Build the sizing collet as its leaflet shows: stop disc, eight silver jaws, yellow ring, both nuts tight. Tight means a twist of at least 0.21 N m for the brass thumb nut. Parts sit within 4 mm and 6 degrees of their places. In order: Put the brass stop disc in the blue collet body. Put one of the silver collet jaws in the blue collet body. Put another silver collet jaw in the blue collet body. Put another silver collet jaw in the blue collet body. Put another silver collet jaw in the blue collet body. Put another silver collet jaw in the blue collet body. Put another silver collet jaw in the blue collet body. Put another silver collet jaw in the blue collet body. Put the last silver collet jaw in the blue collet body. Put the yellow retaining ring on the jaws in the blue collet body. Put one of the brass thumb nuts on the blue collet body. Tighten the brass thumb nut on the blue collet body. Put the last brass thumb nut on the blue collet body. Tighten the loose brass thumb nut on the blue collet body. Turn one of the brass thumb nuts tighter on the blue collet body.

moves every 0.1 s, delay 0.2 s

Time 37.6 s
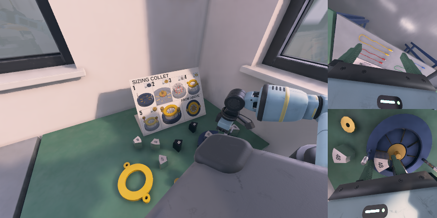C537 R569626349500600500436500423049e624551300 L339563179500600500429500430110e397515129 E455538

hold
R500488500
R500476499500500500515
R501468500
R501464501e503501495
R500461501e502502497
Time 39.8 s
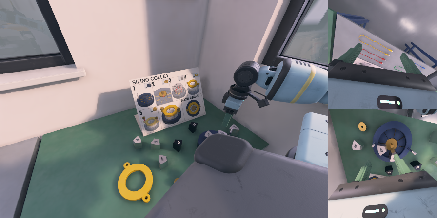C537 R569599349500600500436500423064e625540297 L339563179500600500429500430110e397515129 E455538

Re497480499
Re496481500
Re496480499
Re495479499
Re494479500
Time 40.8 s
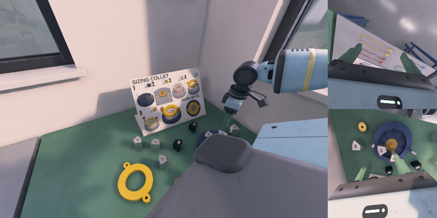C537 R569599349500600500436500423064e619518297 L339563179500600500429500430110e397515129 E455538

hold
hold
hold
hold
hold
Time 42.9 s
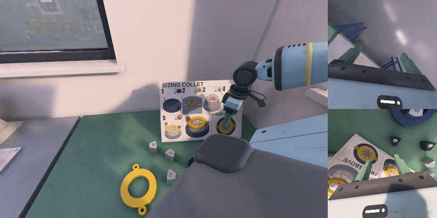C537 R568599349500600500436500423064e616514299 L339563179500600500429500430110e399515128 E455538

B499493510
hold
hold
hold
hold
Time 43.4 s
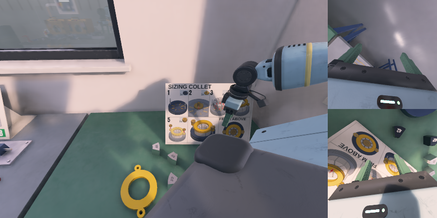C537 R568599349500600500436500423064e616514297 L339563179500600500429500430110e397515129 E455538

hold
hold
hold
R513499500500502500500
R528499501500504500500
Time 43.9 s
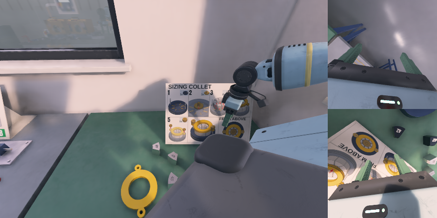C537 R569599349500600500436500423064e617514297 L339563179500600500429500430110e397515129 E455538

R539498501500506500500
R545497501500507500500
R547497501500508500500
R547497501500508500500
R547498503500508500500
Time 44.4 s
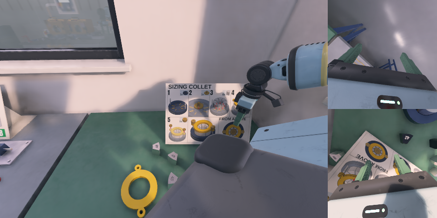C537 R584599350500600500430500428064e619511289 L339563179500600500429500430110e397515129 E455538

R545500505500508499500
R540502510500506499500
R533504516
R527506522
R524508526
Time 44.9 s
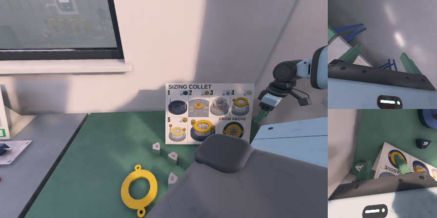C537 R610598353500600500421500439064e621512284 L339563179500600500429500430110e397515129 E455538

R519507525
R514505521
R508502512
hold
R500500500
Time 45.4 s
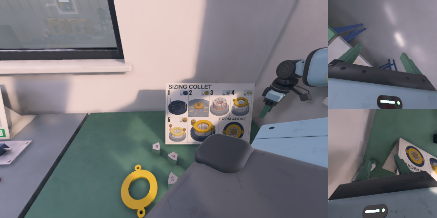C537 R620601364500600499421499439064e621519292 L339563179500600500429500430110e397515129 E455538

hold
hold
R504506510
R508512520
R509517525
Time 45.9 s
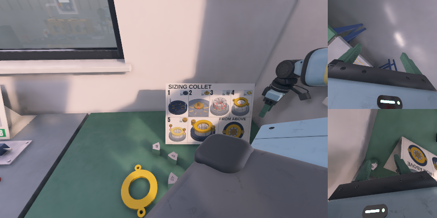C537 R621602365500600500421500439064e621520294 L339563179500600500429500430110e397515129 E455538

R507518525500499500500
R503519524500497500500
R499519523501496500500
R498520523501497499500
R498519522500496499500
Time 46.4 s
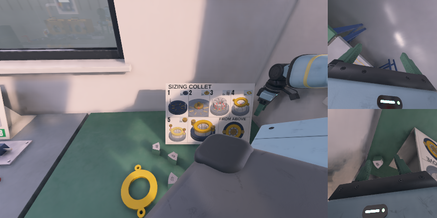C537 R624611378499600499422499437064e618532307 L339563179500600500429500430110e397515129 E455538

R498517521500494500500
R497513518501493500500
R498507510501495500500
R499502503
hold
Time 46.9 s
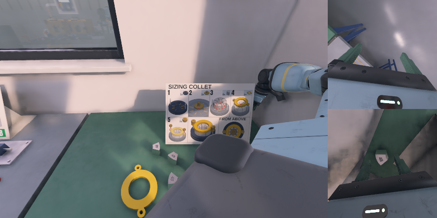C537 R623619388500600500428500430064e613540315 L339563179500600500429500430110e397515129 E455538

R500500500
hold
hold
R500510500500496500500
R499520499500492499500
R498524499
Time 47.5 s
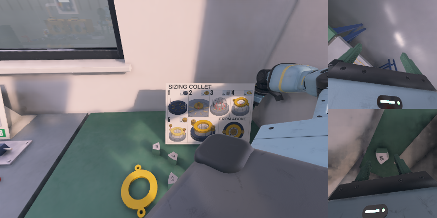C537 R623620389500600500429500429064e613541316 L339563179500600500429500430110e397515129 E455538

R499520500500498500500
R500511500
hold
hold
hold
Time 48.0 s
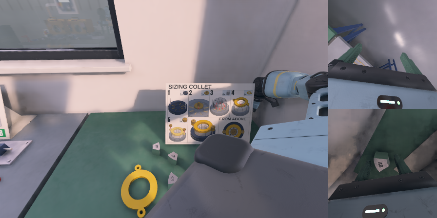C537 R622630388500600500435500424064e611545318 L339563179500600500429500430110e397515129 E455538

hold
R500500500500500500460
R500500500500500500460
R500500500500500500460
R500500500500500500460
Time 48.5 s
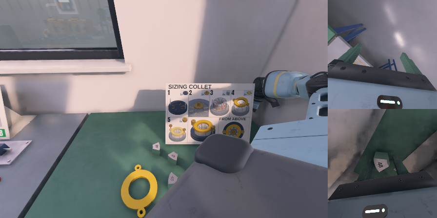C537 R623629388500600500435500424042e611545318 L339563179500600500429500430110e397515129 E455538

R500500500500500500490
R500500500500500500490
R500495500500501500490
R500485500500503500500
R500477500500504500500
R500476500500504500500
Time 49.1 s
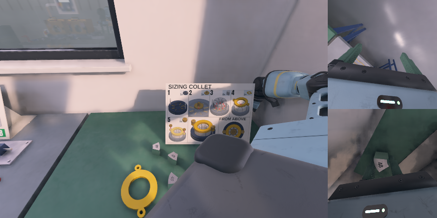C537 R622627388500600500434500425037e611543317 L339563179500600500429500430110e397515129 E455538

R500483500500503500500
R500492500
hold
hold
R501492492500504500500
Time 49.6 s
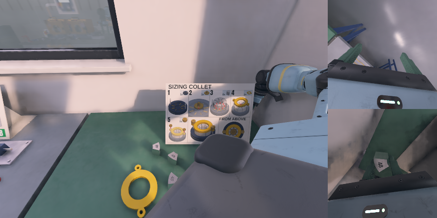C537 R623620388500600500431500428037e612541316 L339563179500600500429500430110e397515129 E455538

R503484483500507500500
R505477478500506500500
R504476477
R502475476
R500476474
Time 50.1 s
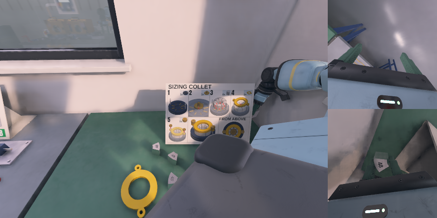C537 R624614382501600500426500433037e616535310 L339563179500600500429500430110e397515129 E455538

R496478470
R492480467
R487483466
R482487467
R476492465
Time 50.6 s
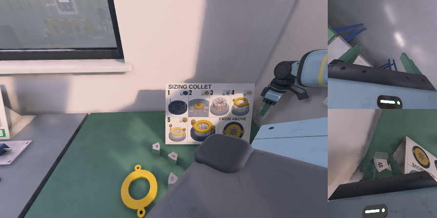C537 R621602364500600500425500433037e621519292 L339563179500600500429500430110e397515129 E455538

R471494465
R464496470
R458496479e498491491
R452498486e497495501
R449499491e494495510
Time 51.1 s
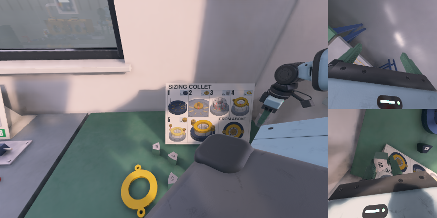C537 R606600349501600500425500433037e621511282 L339563179500600500429500430110e397515129 E455538

R449500492
R451500492
R450500493
R449501495
R450501497
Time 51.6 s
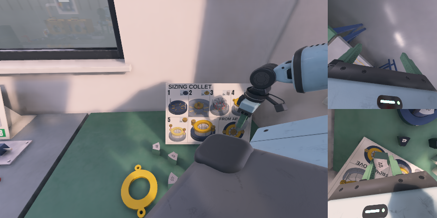C537 R576600344501600500425500433037e617509290 L339563179500600500429500430110e397515129 E455538

R449500497
R450499496
R450499495
R450499495e489535537
R451499494e487547539
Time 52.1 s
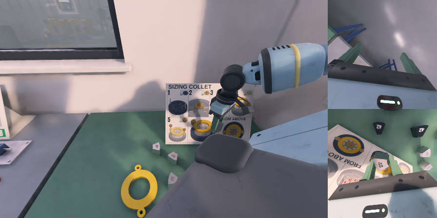C537 R549600342501600500425500433037e612517307 L339563179500600500429500430110e397515129 E455538

R459498495
R468498496
R474499497
R478498497e481564518
R482498498e480548513
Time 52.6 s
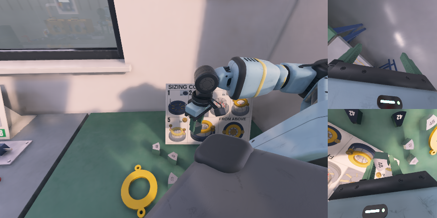C537 R530600340500600499425500433037e606539322 L339563179500600500429500430110e397515129 E455538

R489497499e488525507
hold
hold
hold
hold
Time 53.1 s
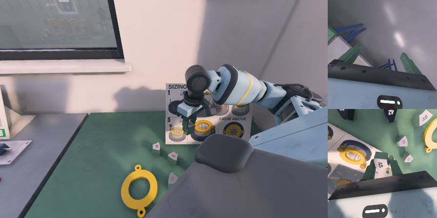C537 R524600340500600500425500433037e599560328 L339563179500600500429500430110e397515129 E455538

B500502497
B500506491
B499511485
B499516479
B499520473
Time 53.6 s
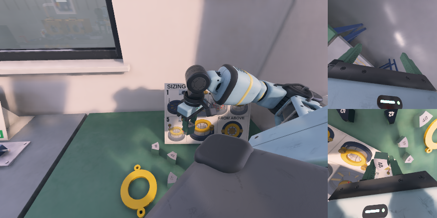C537 R524600340500600499426500433037e598559328 L339563179500600500429500430110e398515128 E455538

B499523467
R499499500 B499526463
B499530458
B498533455
B498535452
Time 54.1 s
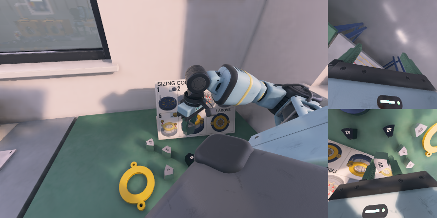C537 R524600340500600499426500433037e598560328 L339563179500600500429500430110e397515129 E455538

B499536449
B499537448
B499538447
B499538447
B499538447
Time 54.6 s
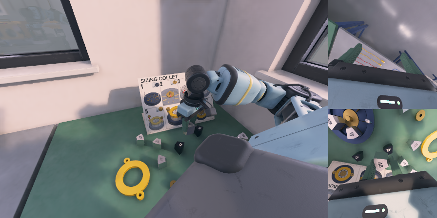C537 R524600340500600499426500433037e598560331 L339563179500600500429500430110e400515128 E455538

B499537449
B499535451
B499533454
B499530457
B499527462
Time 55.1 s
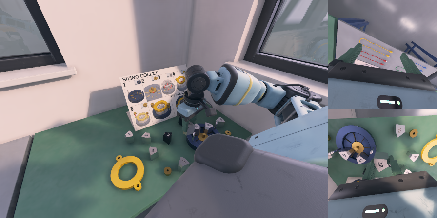C537 R524600340500600500426500433037e599560328 L339563179500600500429500430110e397515129 E455538

B498524466
B498520471
B499516477
B500512483
B500508489
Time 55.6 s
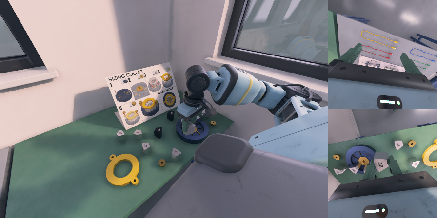C537 R524600340500600500426500433037e599560328 L339563179500600500429500430110e397515129 E455538

hold
hold
hold
hold
hold
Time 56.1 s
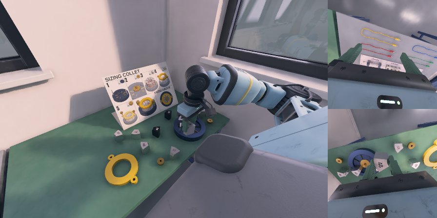C537 R524600340500600499426500433037e599560328 L339563179500600500429500430110e397515129 E455538

R502498513500490500500
R504498528500480500500
R506500539500472500500
R508502544500467500500
R508502545501465500500
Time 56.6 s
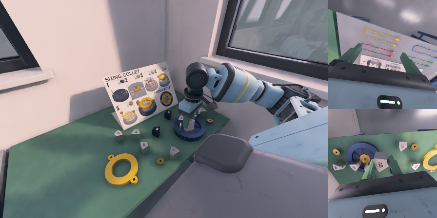C537 R525600348500600499440499420037e598560328 L339563179500600500429500430110e397515129 E455538

R508502544501464500500
R507504542501464500500
R506506541501465500500
R505509535501469500500
R505513529500475500500
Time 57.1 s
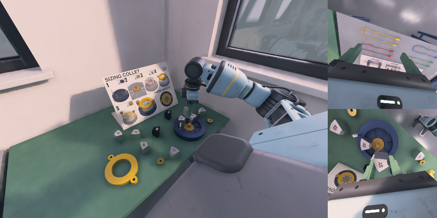C537 R530602371500600499501499400037e593565331 L339563179500600500429500430110e397515129 E455538

R504517519501486500500
R501518510501495500500
R500511504
hold
hold
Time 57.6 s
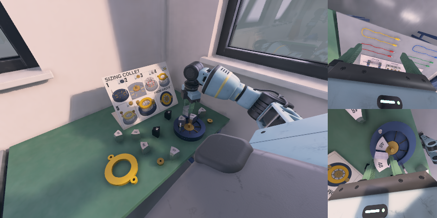C537 R532611382500600500531500405037e588570332 L339563179500600500429500430110e397515129 E455538

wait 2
R499501501
R499502502500501500500
R498504501
R499506500500501500500
R500515499500501500500
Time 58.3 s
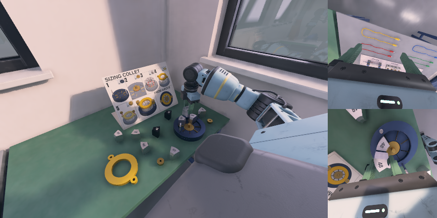C537 R531612383500600500530500405037e588570332 L339563179500600500429500430110e397515129 E455538

R500522500
R500522499
R500517499
R500513499
R500510500
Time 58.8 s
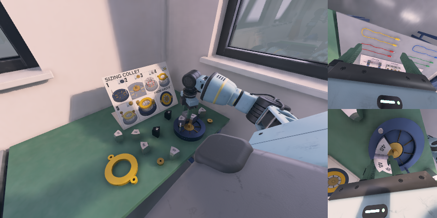C537 R531622383501600500529499404037e588573331 L339563179500600500429500430110e397515129 E455538

R499505500
hold
hold
R500503500500500500514
R500503500500500500511
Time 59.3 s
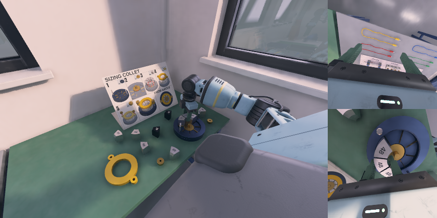C537 R531625383500600500529500404037e588574331 L339563179500600500429500430110e397515129 E455538

hold
hold
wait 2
R500486500
R498472499500500500516
R490462497500502500500
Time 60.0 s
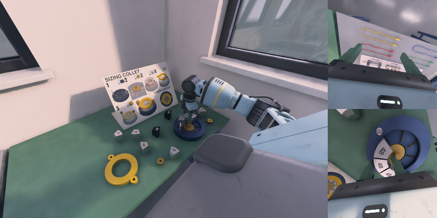C537 R531626383500600500529500404048e588575331 L339563179500600500429500430110e397515129 E455538

R479462495500506500500
R464474492500512500500e473502512
R452489488499517500500e467500513
R448498485499518500500e467497513
R449500484500518500500e468498510
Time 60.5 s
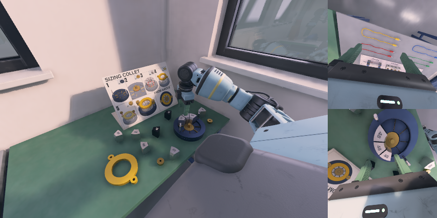C537 R520609380500600500517500401064e578573336 L339563179500600500429500430110e397515129 E455538

R450501482500518500500e464501509
R448499482500518500500e461499507
R448500483500518500500e461496506
R450499484500518501500e460497504
R452500484500518500500e460498502
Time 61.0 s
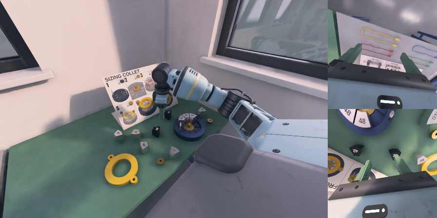C537 R491609371501600500483500402064e557571341 L339563179500600500429500430110e397515129 E455538

R451499484500518500500e458495500
R451498483500517500500e457497497
R450498482501517501500e455499493
R449500482501518501500e453500490
R450502483500518500500e453498487
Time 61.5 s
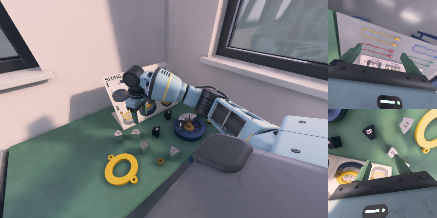C537 R465608363501600499451500413064e534570341 L339563179500600500429500430110e397515129 E455538

R455514484500516500500
R463523487500512501500
R480528493500507501500
R494525499
R501515502
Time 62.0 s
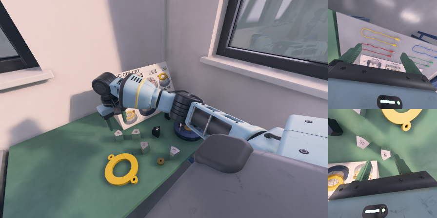C537 R443613355500600499430500429064e516571335 L339563179500600500429500430110e397515129 E455538

hold
R500500500
hold
hold
hold
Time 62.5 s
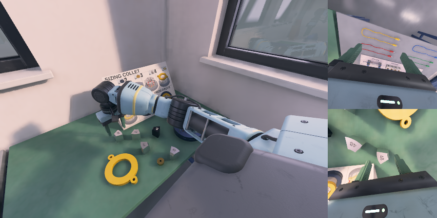C537 R441620355500600500428500430064e515574333 L339563179500600500429500430110e397515129 E455538

R498511499
R496522499500499500500
R497526499
R498520500
R500511500
